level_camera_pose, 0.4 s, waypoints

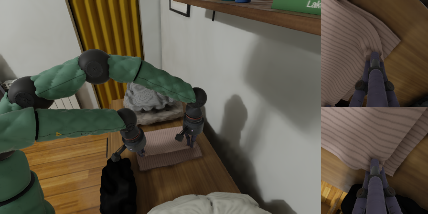R -103 584 465, 9 97 23, 97 -3 -25, 8. L 117 579 507, 0 100 0, 97 0 -26, 8. Camera 645, -2 59 81, 100 3 0
R474646366509597523597497475008 L529645377500600500597500474008

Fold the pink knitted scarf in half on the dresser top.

R475651361507598516597498475005 L530651371500600500597500474008
